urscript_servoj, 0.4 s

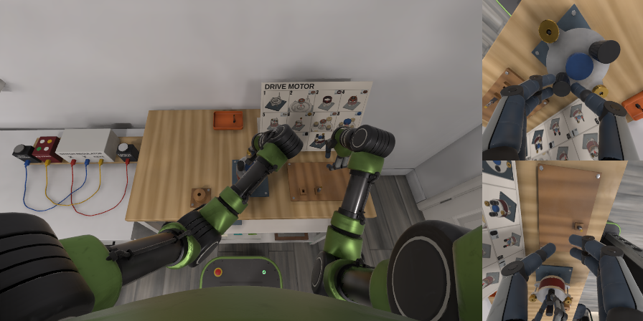R joints 18 -2 121 19 -83 153, 477 -314 1041, 0 0 -100, -98 -22 0, 20, tips 0 -19 145, 12 18 146, -12 18 147. L joints -44 18 86 -40 -100 -102, 489 -75 993, -1 0 -100, 73 68 -1, 24, tips 0 21 144, 12 -19 146, -12 -21 146. Torso joints 769. Base. Head 0 62. Camera 98 -2 1755, 47 0 -88, 0 -100 0
servoj([0.3164, -0.0335, 2.1051, 0.3347, -1.4545, 2.6747]) # right
rq_move(214) # right
set_thumb([0.000, -0.019, 0.145]) # right
set_index([0.012, 0.018, 0.146]) # right
set_middle([-0.012, 0.018, 0.147]) # right
servoj([-0.7640, 0.3224, 1.5069, -0.7018, -1.7392, -1.7825]) # left
rq_move(207) # left
set_thumb([0.000, 0.021, 0.144]) # left
set_index([0.012, -0.019, 0.146]) # left
set_middle([-0.012, -0.021, 0.146]) # left
set_torso([0.769])
set_base([0.000, 0.000, 0.0000])
set_head([-0.0006, 1.0825])

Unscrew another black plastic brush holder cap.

set_index([0.012, 0.017, 0.146]) # right
set_middle([-0.012, 0.019, 0.147]) # right
servoj([-0.7509, 0.2537, 1.6040, -0.6170, -1.5325, -2.0821]) # left
rq_move(197) # left
set_thumb([0.000, 0.023, 0.145]) # left
set_index([0.012, -0.023, 0.146]) # left
set_middle([-0.012, -0.023, 0.146]) # left
